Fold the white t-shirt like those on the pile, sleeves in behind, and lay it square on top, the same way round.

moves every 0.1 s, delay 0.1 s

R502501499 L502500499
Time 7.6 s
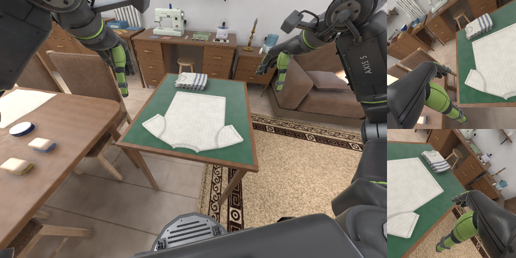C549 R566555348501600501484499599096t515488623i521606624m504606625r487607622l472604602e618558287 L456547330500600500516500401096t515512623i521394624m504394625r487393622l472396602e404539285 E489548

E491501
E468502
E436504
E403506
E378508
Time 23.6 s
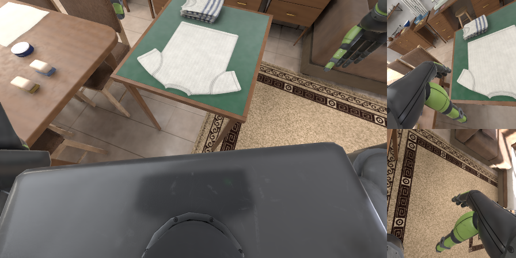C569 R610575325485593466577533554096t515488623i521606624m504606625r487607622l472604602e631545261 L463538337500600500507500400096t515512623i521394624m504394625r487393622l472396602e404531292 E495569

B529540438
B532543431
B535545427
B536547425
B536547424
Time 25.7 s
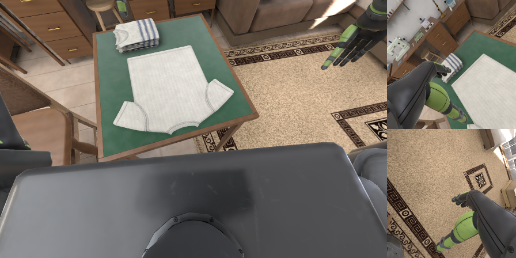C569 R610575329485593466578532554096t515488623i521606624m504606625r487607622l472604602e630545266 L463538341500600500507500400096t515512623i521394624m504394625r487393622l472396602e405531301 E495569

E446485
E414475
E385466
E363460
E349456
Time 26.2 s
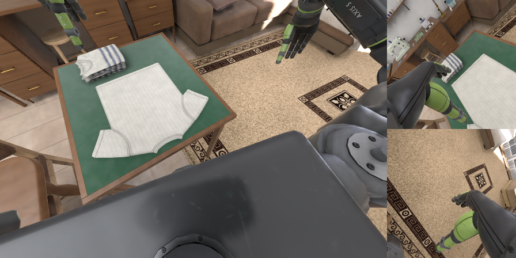C563 R573577357497593463557533576096t515488623i521606624m504606625r487607622l472604602e612547304 L430540323500600500538500407096t515512623i521394624m504394625r487393622l472396602e388533266 E477563

L500501502 E345455
E351456
E366460
E390467
E421477
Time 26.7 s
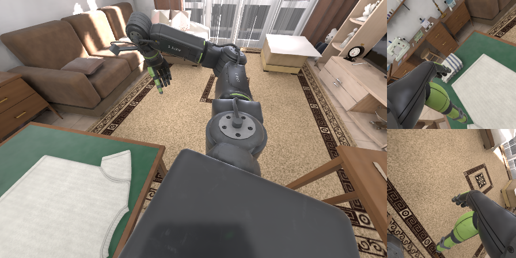C549 R456583368525593472484533593096t515488623i521606624m504606625r487607622l472604602e521553360 L382546241500600500593500463096t515512623i521394624m504394625r487393622l472396602e394539171 E430550

E454487
hold
hold
hold
hold
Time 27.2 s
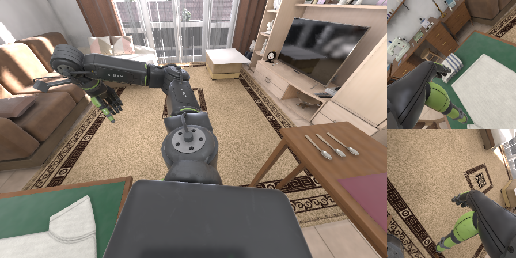C545 R418585351531593480459533585096t515488623i521606624m504606625r487607622l472604602e483555360 L382548207500600500600500490096t515512623i521394624m504394625r487393622l472396602e413541144 E414545

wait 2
E502500
E515501
E538503
E567505
E596507
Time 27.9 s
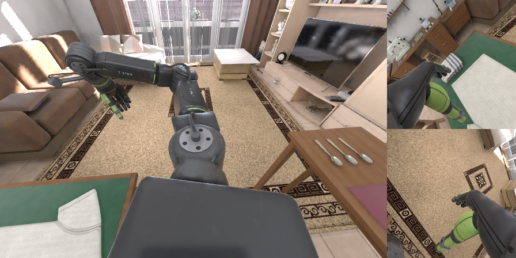C545 R430585357529593477467533589096t515488623i521606624m504606625r487607622l472604602e495555361 L381548218500600500598500482096t515512623i521394624m504394625r487393622l472396602e406541152 E419545

E622508
E643510
E657511
E664511
E663511
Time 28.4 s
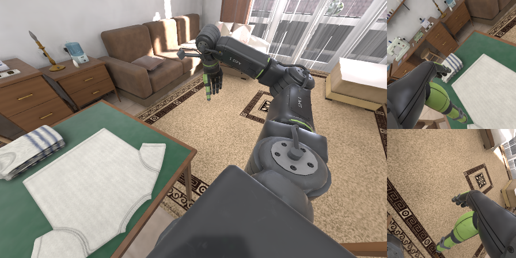C548 R534583370507593463533533589096t515488623i521606624m504606625r487607622l472604602e586554329 L406547296500600500562500422096t515512623i521394624m504394625r487393622l472396602e381539230 E460548

E655511
E640510
E619508
E591506
E560504
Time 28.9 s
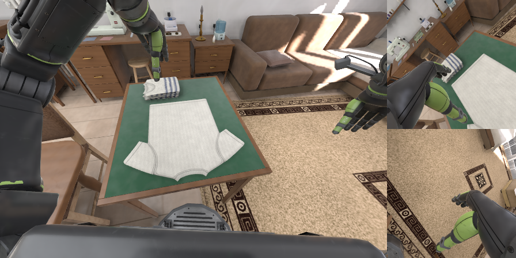C551 R626582302479593469586533539096t515488623i521606624m504606625r487607622l472604602e634552237 L484545340500600500489500401096t515512623i521394624m504394625r487393622l472396602e419538311 E505551

hold
hold
hold
hold
hold
hold
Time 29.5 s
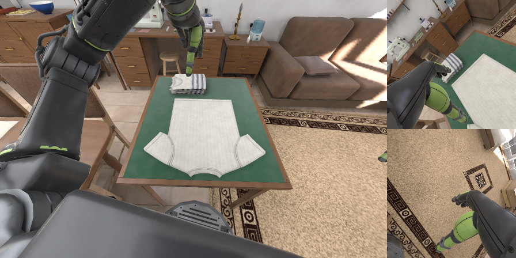C552 R636582281475593473591533526096t515488623i521606624m504606625r487607622l472604602e634552216 L502545341500600500473500404096t515512623i521394624m504394625r487393622l472396602e433538322 E514552

hold
B502498495
B507492481
B513484463
B517478451
B518476449
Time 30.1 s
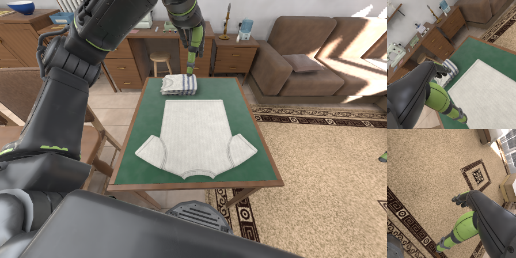C552 R638581281475593472591532526096t515488623i521606624m504606625r487607622l472604602e635552218 L503545341501600500473500404096t515512623i521394624m504394625r487393622l472396602e433538320 E514552

B515480458
B510487474
hold
hold
hold
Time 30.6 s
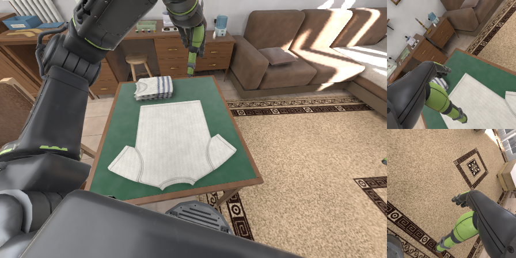C553 R637582279474593473591533526096t515488623i521606624m504606625r487607622l472604602e635552210 L502545338500600500473500404096t515512623i521394624m504394625r487393622l472396602e435537319 E514552

hold
hold
hold
hold
hold
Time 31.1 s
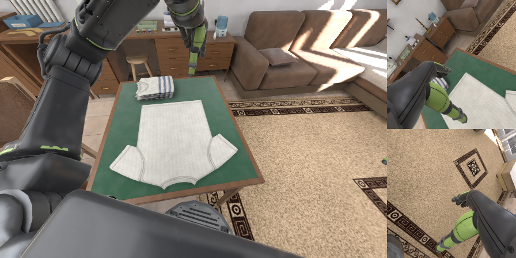C553 R638582279475593472591533526096t515488623i521606624m504606625r487607622l472604602e636552211 L503545339500600500473500404096t515512623i521394624m504394625r487393622l472396602e437537319 E514552

R501501498 L501506502500503500500t500496501i500504501m500505500r500505500l500503502e478505495
L502512507500506500500t500489501i500512501m500512500r500512500l500509505e472505494
L501515510500507500500i500514501m500512500r500512500e469506493
L501516511500508500500t500487500i500511500m500512500r500512500l501509504e469507492
L501518512500510500500t500488500i500511500m500512500r500512500l501510503e471514493
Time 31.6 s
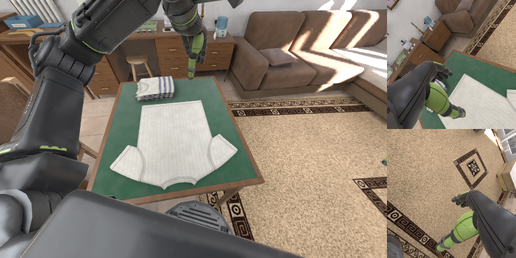C553 R638582279475593473591532526096t515488623i521606624m504606625r487607622l472604602e636552210 L504551342500600500465500406080t515501624i521408626m504405625r488405622l472404607e433537318 E514552

L501519513500511500500t500487500i500511500m500512500r500512500l500510502e474519494
L501522515500511500500t500487500i500511500m500512500r500512500l500514501
L502525517500512500500t500489500i500511500m500512500r500512500l500512500
L502524518501512499500t500491500i500505500m500505500r500505500l500505500e479527495
L501526517501513499500t500498500i500505500m500505500r500505500l500504500e481527495
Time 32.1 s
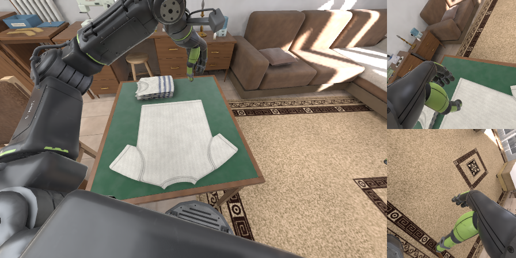C553 R638581279475593473591533526096t515488623i521606624m504606625r487607622l472604602e636552211 L504561351499600500446500416043t515483624i521424626m504424625r488424622l473423609e427543318 E514552

L501526518500514500500t500498500i500503500m500503500
L502526519500514500500m500501500
L502528519500514500500t500489498i500507499m500503499
L503527519500514499500t500497500i500502500m500501500
L503527519500514499500t500501500i500499500
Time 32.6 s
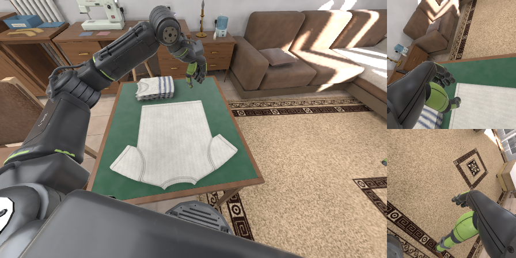C553 R639582278475593472591533526096t515488623i521606624m504606625r487607622l472604602e636552210 L505577362500600500425499433031t515475624i521431625m504428625r488427622l472425609e426555318 E514552

L503526519501514500500t500504501
L503525519501514500500
L502524518500513500500
L501524517500512500500
L501524516501512500500
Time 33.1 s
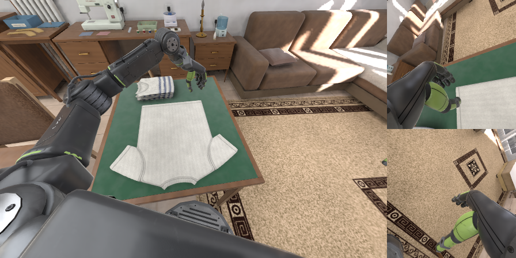C553 R639582278475593472591532526096t515488623i521606624m504606625r487607622l472604602e636552210 L506590373500600500411500455035t515478624i521428626m504428625r488427622l472425609e430562318 E514552

L501523515501512500500
L501522513500511500500
L501520512500510500500
L501517511501509500500
L501514510501508500500
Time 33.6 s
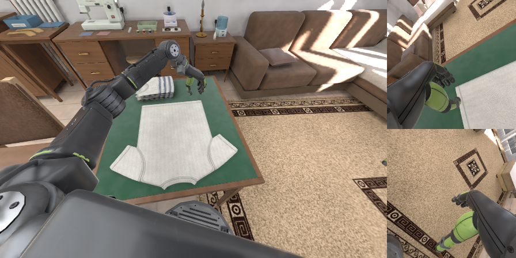C553 R638582278475593472591532526096t515488623i521606624m504606625r487607622l472604602e636552210 L506602381500600500403500475035t515478624i521428626m504428625r488427622l472425609e438566320 E514552

L501513508500506500500
L501507504500503500500
L501502501
hold
hold
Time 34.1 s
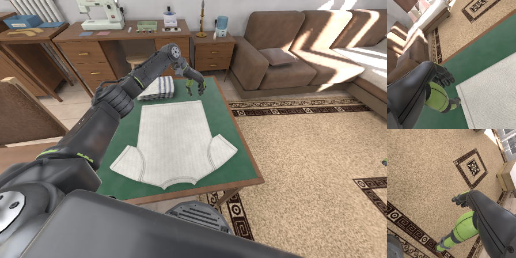C553 R638582278475593472591532526096t515488623i521606624m504606625r487607622l472604602e636552210 L506606384500600500402500482035t515478624i521428626m504428625r488427622l472425609e444567320 E514552

hold
hold
hold
L501500498
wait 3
R500501500
R498502502501499501500
R494504506502498503500
R489507510503497505500
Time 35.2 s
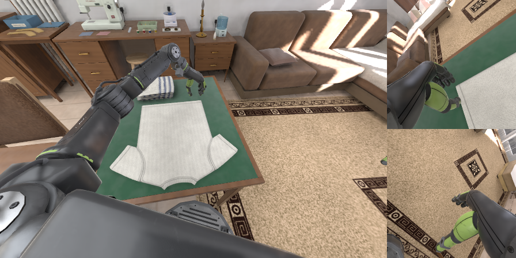C553 R637582279474593473590533527096t515488623i521606624m504606625r487607622l472604602e636552210 L506606384500600500402500482035t515478624i521428626m504428625r488427622l472425609e444567320 E514552

R484508513504495506500
R478509517505494508500
R470510521506493511500
R464510523507492514500
R457509524509492517500
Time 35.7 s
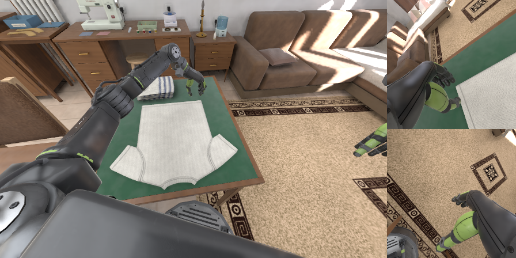C553 R624586289463590478581543540096t515488623i521606624m504606625r487607622l472604602e636553214 L506606384500600500402500482035t515478624i521428626m504428625r488427622l472425609e444567320 E514552

R451507524509492519500e499502520
R444504523508492522500e498501523
R437500522508493525500e497503525
R432496520508495528500e496504526
R429490517506496531500e495505527
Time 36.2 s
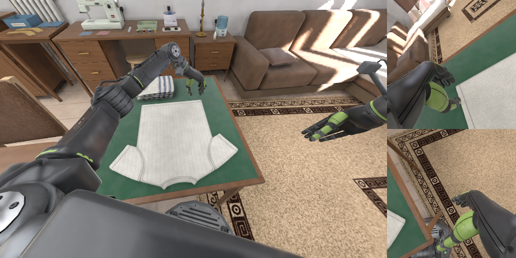C553 R593586304432572484552562558096t515488623i521606624m504606625r487607622l472604602e636554221 L506606384500600500402500482035t515478624i521428626m504428625r488427622l472425609e444566320 E514552

R427484515504497534500e494506529
R428477513502500536500e493507529
R431471511499502537500e492509530
R436464510496504539500e490509532
R444461511492507540500e489510531
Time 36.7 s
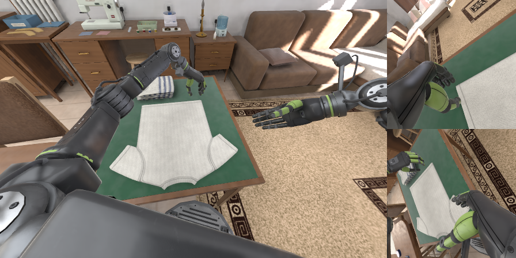C553 R552572313402517487505578563096t515488623i521606624m504606625r487607622l472604602e634558231 L506606384500600500402500482035t515478624i521428626m504428625r488427622l472425609e444566320 E514552

R453460513488509540500e488510531
R463463517483511540500e486511532 Le493499499
R471468521478512539500e484511532
R479476526474514537500e483510532
R486488529470515534500e482511532
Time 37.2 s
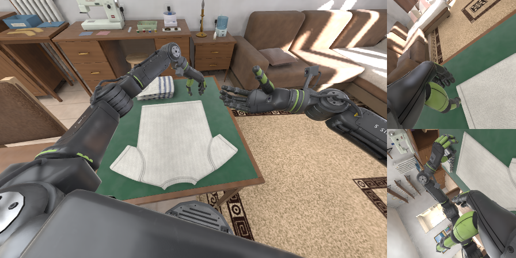C553 R531549324417446512456578544096t515488623i521606624m504606625r487607622l472604602e629566242 L507606384500600500402500482035t515478624i521428626m504428625r488427622l472425609e444566320 E514552

R490502531467515531500e480510532
R492516532463515528500
R495528531460516525500
R500536529458517522500e478508529
R507540527457518519500e478506527
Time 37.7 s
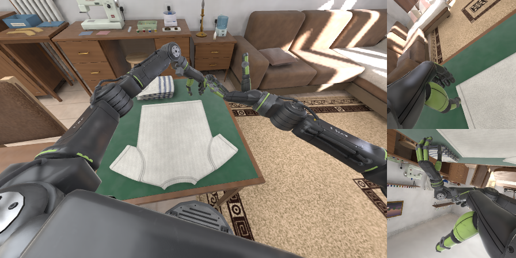C553 R528554344465440572424563515096t515488623i521606624m504606625r487607622l472604602e622574252 L507606384500600500402500482035t515478624i521428626m504428625r488427622l472425609e444566320 E514552

R514541525457518518500e479504525
R521537521458519517500e480503523
R524535514459519516500e481502522
R523532505460518516500e482502521
R518530496461516515500e482502520
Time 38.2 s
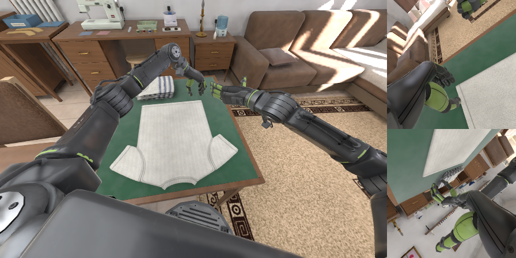C553 R539577357507507599408539504096t515488623i521606624m504606625r487607622l472604602e617576259 L507606384500600500402500482035t515478624i521428626m504428625r488427622l472425609e444566320 E514552

R512527487463512513500e481501520
R508524479464510511500e482501519
R503520473465508510500e482500519
R500514470467506509500e482499518
R499508468469503508500e482499518
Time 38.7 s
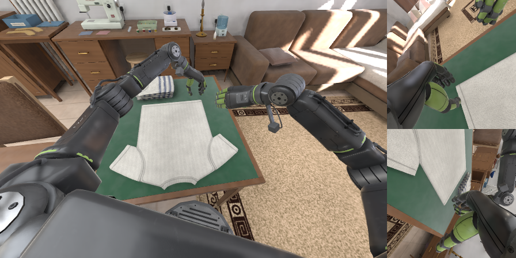C553 R543592346516570569402519504096t515488623i521606624m504606625r487607622l472604602e613577263 L507606384500600500402500482035t515478624i521428626m504428625r488427622l472425609e444566320 E514552

R499504467471501507500e483499517
R499501467474500505500e484498516
R499497469477498504500e484497516
R500495471480497504500e485497515
R500494474482497503500e485497514
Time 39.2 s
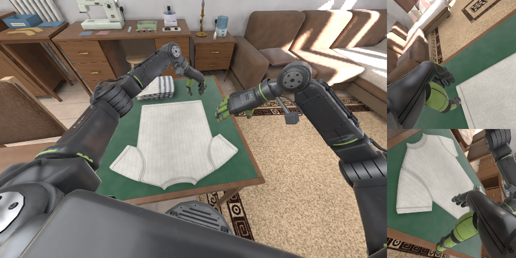C553 R541593327506596528400507497096t515488623i521606624m504606625r487607622l472604602e610578266 L507606384500600500402500482035t515478624i521428626m504428625r488427622l472425609e444566320 E514552

R501494477485497502500e485497514
R502494480487497502500e486497514
R503495484490497501500e487498513
R503495488493498501500
R502497491495499501500
